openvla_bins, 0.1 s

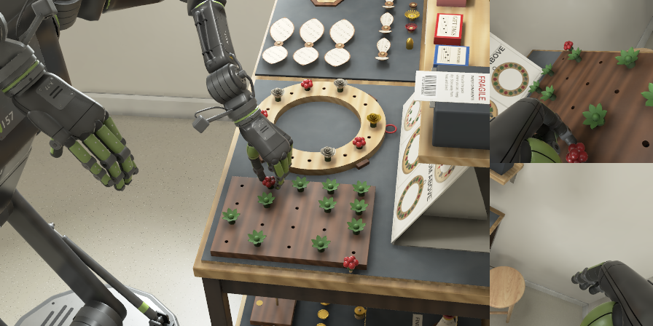R -205 -4 1092, 9 73 68, 90 23 -37, 96, tips 15 -12 123, 21 106 124, 4 106 125, -13 107 122, -28 104 102. L 52 35 1683, 11 74 66, -74 -38 55, 14, tips 15 -26 124, 15 -66 125, 6 -44 72, -10 -40 65, -21 -39 58. Base. Camera 1217, -9 -73 -68

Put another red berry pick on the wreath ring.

128 128 128 128 128 128 255 128 128 128 128 128 128 128 128 128 128 128 128 128 128 128 127 123 123 128 128 128 0 128 127 128 128 129 128 128 128 127 128 128 127 128 128 128 128 128 128
